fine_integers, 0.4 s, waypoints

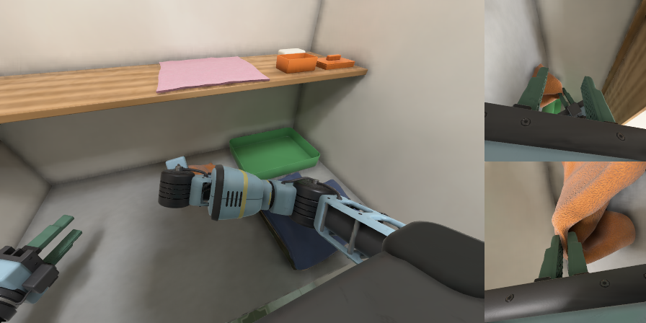R 631 -6 919, 82 -7 -57, -57 -5 -82, 8. L 509 259 954, 89 -44 -12, 2 -23 97, 46. Base. Head -22 42. Camera 187 -31 1327, 69 -28 -67, -38 -93 0
63109,-637,91900,-16760,16580,-9493,840,50890,25888,95381,16120,7867,9604,4582,0,0,0,-3848,7329

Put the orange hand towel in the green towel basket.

63042,4714,88438,-17770,17424,-8669,443,50888,25888,95382,16118,7864,9603,4582,-22,27,0,-3827,7336
